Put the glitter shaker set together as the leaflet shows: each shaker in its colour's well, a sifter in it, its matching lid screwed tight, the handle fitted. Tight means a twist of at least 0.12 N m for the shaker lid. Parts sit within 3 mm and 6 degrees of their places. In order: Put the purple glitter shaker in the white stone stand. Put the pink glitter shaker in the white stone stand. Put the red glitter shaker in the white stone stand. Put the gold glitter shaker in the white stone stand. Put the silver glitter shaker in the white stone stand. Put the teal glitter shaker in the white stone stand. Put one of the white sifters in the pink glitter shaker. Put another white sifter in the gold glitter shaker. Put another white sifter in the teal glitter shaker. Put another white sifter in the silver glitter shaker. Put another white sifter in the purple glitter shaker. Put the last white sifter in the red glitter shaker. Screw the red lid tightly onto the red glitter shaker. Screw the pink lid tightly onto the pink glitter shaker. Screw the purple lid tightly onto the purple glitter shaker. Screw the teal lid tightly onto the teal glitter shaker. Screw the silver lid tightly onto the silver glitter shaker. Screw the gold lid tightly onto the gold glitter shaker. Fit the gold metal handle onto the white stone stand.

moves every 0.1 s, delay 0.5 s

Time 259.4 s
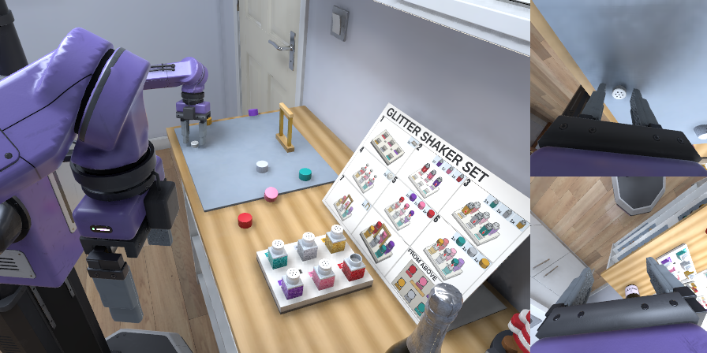C536 R470587318500600500510500600094e411555263 L448661512496598480598500480044e369608502

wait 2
L504492495
L509484487500499500500
L521477473
L532476459500498500500
L544478446499498500500
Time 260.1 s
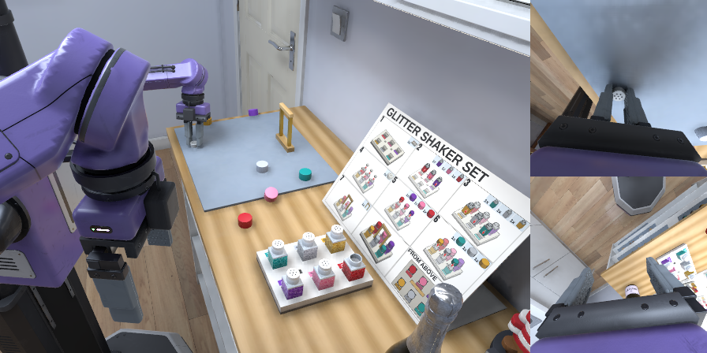C536 R470587318500600500510500600094e411555263 L448661512496598480598500480023e369608502

L550480439499497500500e550487535
L552481435499496500500
L551480434
L549481431500496499500
L548483429499496499500
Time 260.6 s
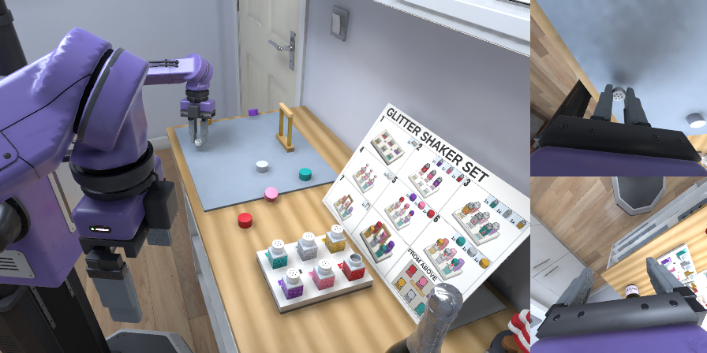C536 R470587318500600500510500600094e410555263 L456654501496598480598500482023e375603508

L548484429499495499500
L550484431499495500500
L553486432499495499500
L555489432499496499500
L557492431499496499500
